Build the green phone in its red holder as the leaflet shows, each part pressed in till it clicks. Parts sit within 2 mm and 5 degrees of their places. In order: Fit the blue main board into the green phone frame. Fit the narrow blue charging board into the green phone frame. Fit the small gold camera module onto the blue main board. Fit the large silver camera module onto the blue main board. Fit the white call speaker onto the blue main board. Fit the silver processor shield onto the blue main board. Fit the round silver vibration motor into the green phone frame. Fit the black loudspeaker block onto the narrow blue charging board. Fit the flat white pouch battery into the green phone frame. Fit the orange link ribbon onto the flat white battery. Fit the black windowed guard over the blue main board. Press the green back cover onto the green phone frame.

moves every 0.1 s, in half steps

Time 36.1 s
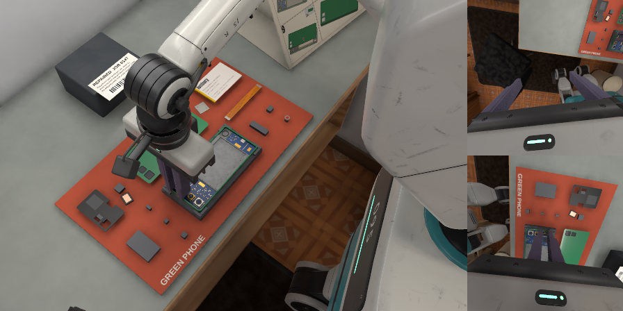C559 R480668336500600501421500561013e529582389 L466622251500600500537500593128e503565186

hold
R500500500
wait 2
R500504498
R500508498498502500500
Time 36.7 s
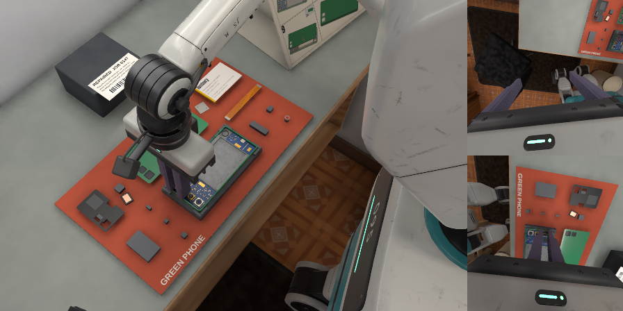C559 R480669336500600500421500561013e529582389 L466621251500600500537500593128e503565186

R500508500
R500506500500500500515
R500502500500500500506
hold
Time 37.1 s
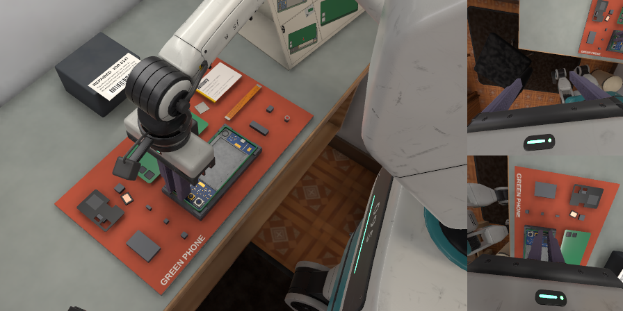C559 R480670336500600500421500562013e529583389 L466621251500600500537500593128e503565186

hold
R502500501
R506498507
R511496510
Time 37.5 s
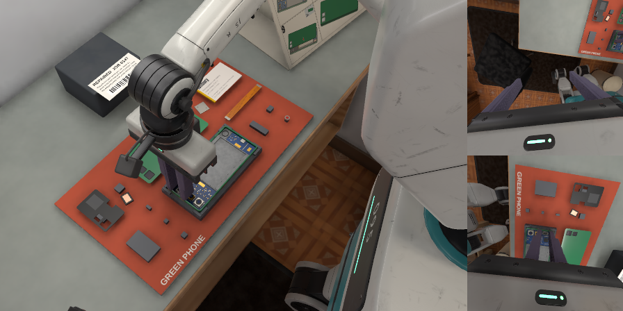C559 R481670337500600500421500562019e530583390 L466622251500600500537500593128e503565186

R508496508
hold
hold
R500502500500500500481
hold
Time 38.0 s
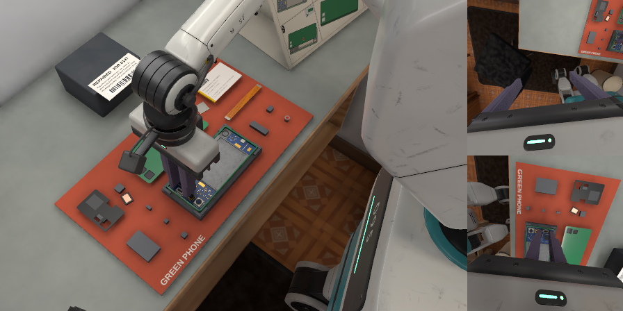C559 R481669337500600500421500562019e531583391 L466621251500600500537500593128e503565186

R500500500
hold
hold
hold
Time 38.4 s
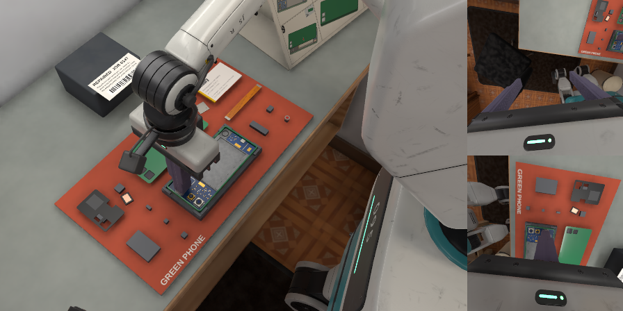C559 R481669337500600500421500562000e531583391 L466621251500600500537500593128e503565186

hold
R500506500
R500510500
R500512500
R500508500
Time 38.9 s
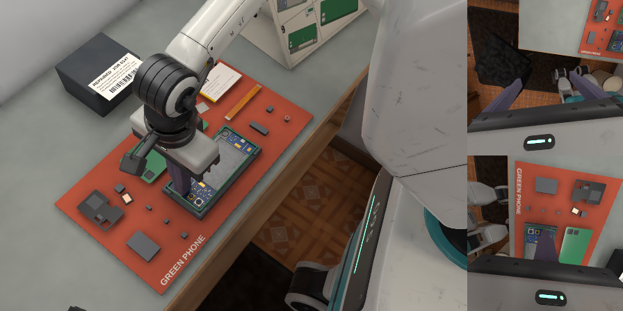C559 R481671337500600500421500562000e531583391 L466621251500600500537500593128e503565186

hold
R500508500
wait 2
R500492500
R500478502
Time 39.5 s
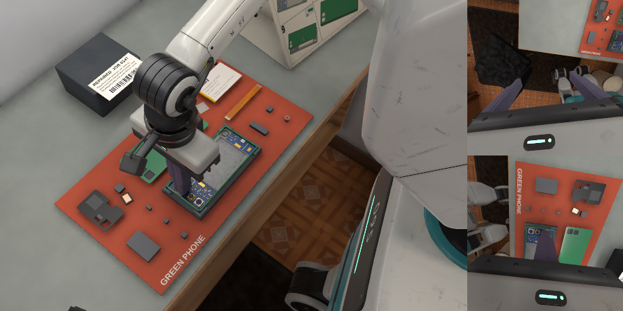C559 R481670337500600500421500562000e531583391 L466622251500600500537500593128e503565186

R501472520500504500500
R506480546500508500530
R509494576500512500500
R512502596500516500500
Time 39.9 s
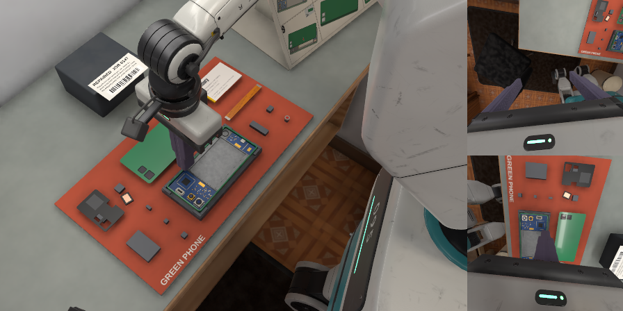C559 R483666350500600500426500567000e537583397 L466622251500600500537500593128e503565186

R514506604500516500500e556508550
R513508606502516500500
R513508606502518500500
R514506602500516498500
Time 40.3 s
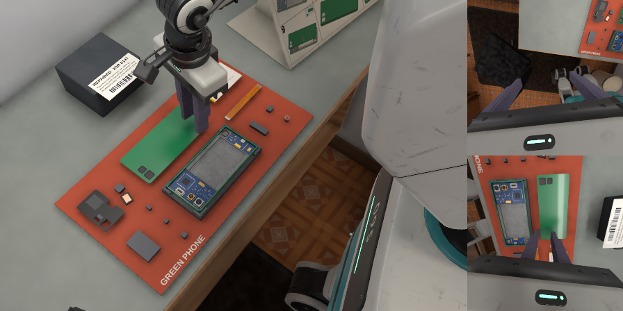C559 R485668373500600499435500576030e549586407 L466622251500600500537500593128e503565186

R510504578500512500500
R507504550502508500500
R503502528
R502502514502502500500
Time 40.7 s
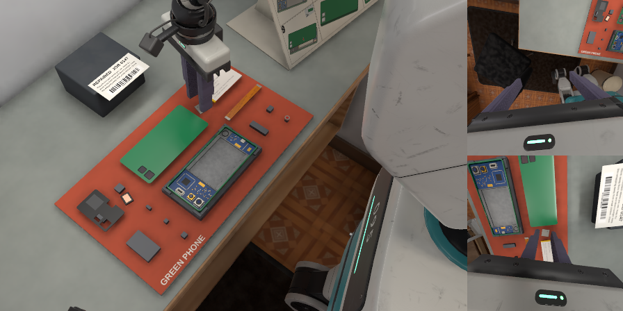C559 R487668383500600500439500579030e555588412 L466621251500600500537500593128e503565186

R501500506
hold
hold
hold
hold
